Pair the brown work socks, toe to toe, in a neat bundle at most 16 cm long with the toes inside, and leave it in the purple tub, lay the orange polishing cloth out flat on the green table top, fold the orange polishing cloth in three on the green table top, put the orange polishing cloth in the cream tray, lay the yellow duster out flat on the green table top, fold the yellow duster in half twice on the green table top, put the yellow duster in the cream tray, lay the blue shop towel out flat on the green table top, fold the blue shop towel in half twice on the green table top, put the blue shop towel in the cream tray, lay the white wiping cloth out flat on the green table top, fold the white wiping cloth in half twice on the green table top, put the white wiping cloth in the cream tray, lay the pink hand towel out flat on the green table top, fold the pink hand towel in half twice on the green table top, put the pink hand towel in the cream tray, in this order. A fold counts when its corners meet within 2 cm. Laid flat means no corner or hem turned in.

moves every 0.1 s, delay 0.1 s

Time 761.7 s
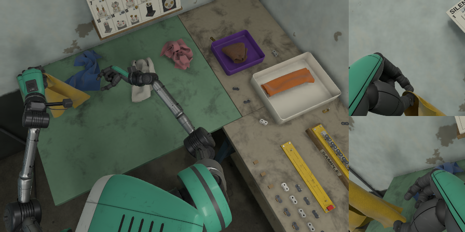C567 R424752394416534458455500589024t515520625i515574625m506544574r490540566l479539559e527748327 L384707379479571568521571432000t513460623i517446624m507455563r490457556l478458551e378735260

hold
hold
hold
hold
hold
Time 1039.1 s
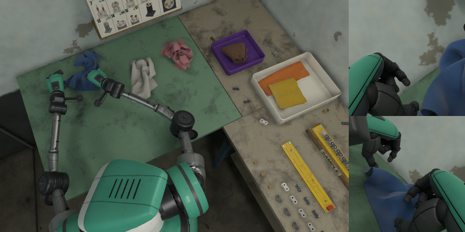C567 R399793420459585532433447552017t515524624i515569625m506544574r490540566l479539560e511770354 L363792425483574564519567428017t515475624i515430625m506456575r490460566l479461560e382775292

R500507502 L501509502
R500506501 L502507502
R500505500 L501506501
R500505499 L501504500
R500504500 L500504500
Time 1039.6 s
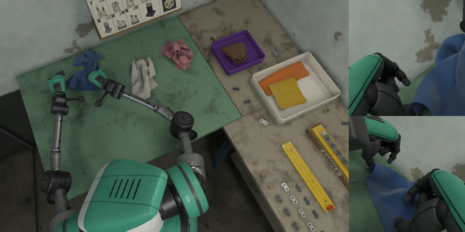C567 R399796421458585533433447552017t515525624i515569625m506544574r490540566l479539560e511771354 L363795425483575564519567428017t515475624i515430625m506456575r490460566l479461560e384776293

R500504500
L500503500
Lt500503501
hold
Rt501497501
Rt501496501 Lt501505501
hold
Rt501495501 Lt501506501
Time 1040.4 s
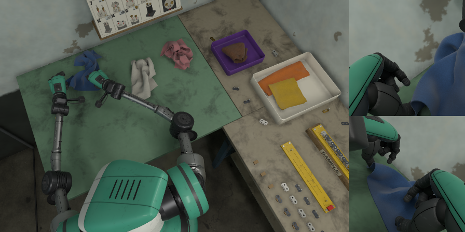C567 R399796420458585533433447552015t515526624i515569625m506544574r490540566l479539560e511772354 L363796425483574565519567428015t515473624i515430625m506456575r490460566l479461560e384776293

R502503499 L500501498
R505503497 L500501493498501499500t501507501
R508503496499500499500t501494500 L501502488497502499500e481501487
R509503495498499498500t500493501 L501502484496503499500t500507501
R510503494t500492501 L503503483496503499500
R511502493499499498500t499492501 L504503482496503499500t499508501
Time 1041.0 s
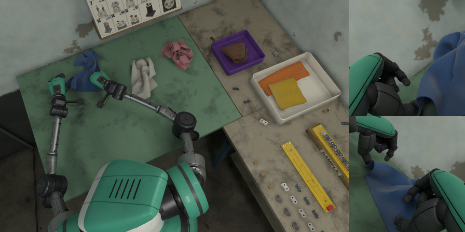C567 R402797419459586531432449552015t516527624i515569625m506544574r490540566l479539560e515772354 L364796420485577562518564425016t516474624i515430625m506456575r490460566l479461560e376777287

R511503493499500498500t499492501 L505503482495503499500
R511503492498500498500t499491501 L506503481495503499500
R511504491498499498500t499492501e514497501 L508503481495503499500t498508501
R512504491498499497500 L509504479495503499500
R513504490498499497500t499491501 L510504477495504500500t499509502
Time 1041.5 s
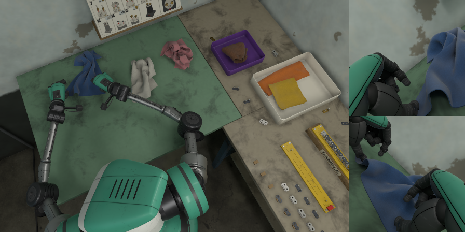C567 R408797415461587529430451552016t515526624i515569625m506544574r490540566l479539560e522771354 L367796411489581558515559420016t515475624i515430625m506456575r490460566l479461560e369778279

R514504488498499497500 L511504475495505500500
R515504487498499497500 L512504474495505499500
R515504487497499497500 L513505474495504499500t500510501
R515505486497499497500t499491502 L514505473494504499500
R515505485497499497500 L514504472494504499500t500511501
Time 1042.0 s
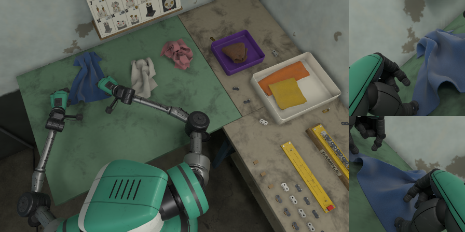C567 R415797409464590526427456553017t515525624i515569625m506544574r490540566l479539560e529771354 L373796398493585552510553416016t514474625i515430625m506456575r490460566l479461560e362779269

R515505483498499497500 L514504472494504499500t501511501
R515505483498499497500 L514505472495504499500t501511501
R515505483497499497500t500490501 L514505473495504499500
R514505483497499497500 L513505474494503499500
R514505482497500497500 L513505474494502500500t502511501
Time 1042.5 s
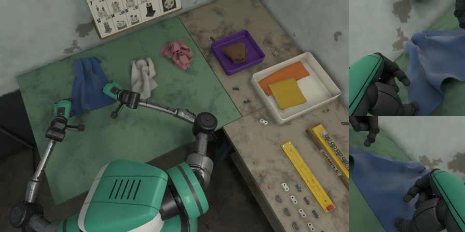C567 R422797400468592523425460553016t514525625i515569625m506544574r490540566l479539560e538770352 L381796384498589546505546411017t514475625i515430625m506456575r490460566l479461560e358778260

R514506481498500497500t501490501 L513505474494502500500
R514506480498500497500e515496496 L514506475494502500500e493495486
R513506479497500497500 L514506475494502500500
R513506479497500497500 L514506475495502500500
R514506479497500497500t502490501 L514506475495502499500
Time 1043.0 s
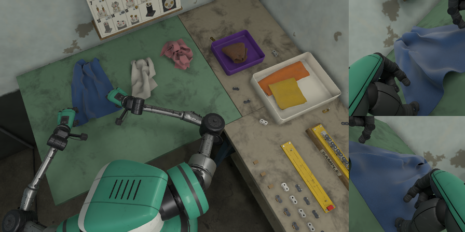C567 R429797391472594520423465554017t514525625i515569625m506544574r490540566l479539560e545769350 L387796371498592538502538408017t515476624i515430625m506456575r490460566l479461560e355776253

R514506478498500497500 L513506475494502499500
R514506477497500497500 L513506475494502500500
R514506476497500497500 L513506475494502500500
R514506476497500497500 L513506474494502500500
R511506481498500497500t502490500 L511506480
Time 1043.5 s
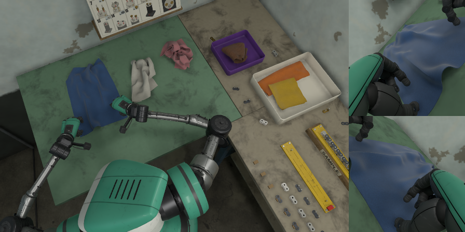C567 R436797380475595517422470555017t515524625i515569625m506544574r490540566l479539560e552767348 L394797359500595531499531405017t515475624i515430625m506456575r490460566l479461560e353775247

R506506489 L506506489
Lt502511500
hold
Rt501491502 L500505500499500499500
hold
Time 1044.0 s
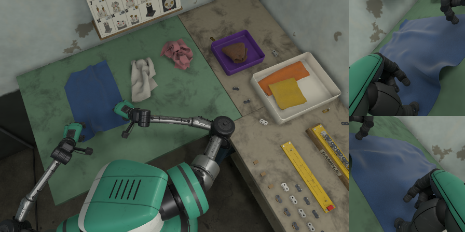C567 R438798376477596516421472555018t515523623i515569625m506544574r490540566l479539560e553767347 L396797355500596528498528404018t515476623i515430625m506456575r490460566l479461560e352774246

Lt502509502
Lt501508502
hold
Rt501492501
L500506500t501508501
R500506500e502497499 Lt501507501e500497498
L500507500
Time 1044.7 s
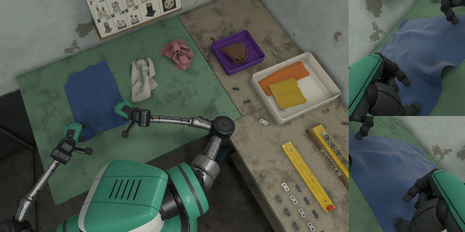C567 R438797376477596516421472555018t515524624i515569625m506544574r490540566l479539560e553767347 L396797355501596528498528404019t515477624i515430625m506456575r490460566l479461560e352774246

R500507500t501492502e501494496 Le502494497
Re501493495 Le504493496
Re501490493 Lt500507502e505490494
Rt501492501e501490493 Le506490494
Re500489492 L500508500t500506501e506488494
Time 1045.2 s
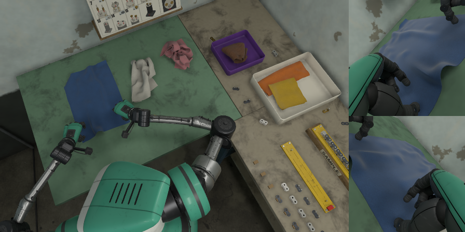C567 R438797376477596516421472555017t515524625i515569625m506544574r490540566l479539560e553762345 L396797355501596528498528404018t515477625i515430625m506456575r490460566l479461560e354769244

Re500488492 Lt500506501e507487494
Re500487492 Le508486494
Rt501493500e499486491 Le508485495
Re499485491 Le509485495
Re498485491 Lt501506500e509485495
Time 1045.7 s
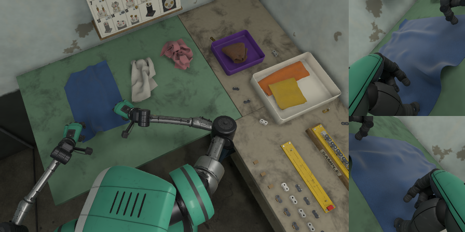C567 R438797376477596516421472555018t515524624i515569625m506544574r490540566l479539560e552754341 L396797355501596528498528404018t515476625i515430625m506456575r490460566l479461560e357760242

Re498485491 Le509485496
Re497486492 Le509486496
Re497487492 Le509487497
Re497488492 Lt500505501e509487497
Re496488492 Le509487498
